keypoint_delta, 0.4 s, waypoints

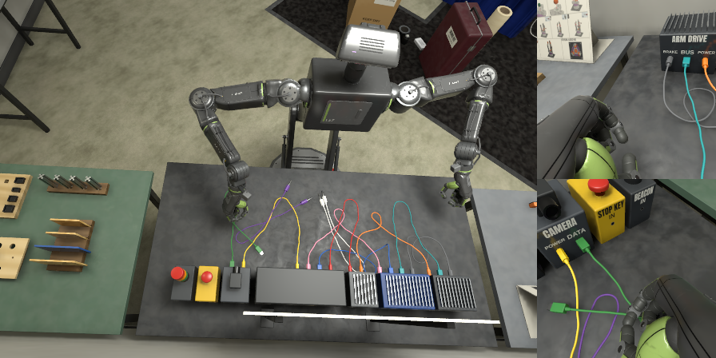R -36 1172 340, 49 84 -25, -80 32 -51, 0, tips 17 41 106, 19 53 108, 7 44 67, -10 42 60, -22 41 55. L 790 1141 414, -30 92 -24, -62 0 79, 5, tips 18 -32 107, 18 -61 108, 7 -44 74, -10 -40 66, -22 -39 60. Base. Camera 1258, 5 92 40, 100 -6 0

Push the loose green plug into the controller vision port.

R582467435453526504452513488t500501500i500498499m500500500r500500500l501500499 L501501499502499497497499505t500500500i500500500m500500499r500500500l501500499
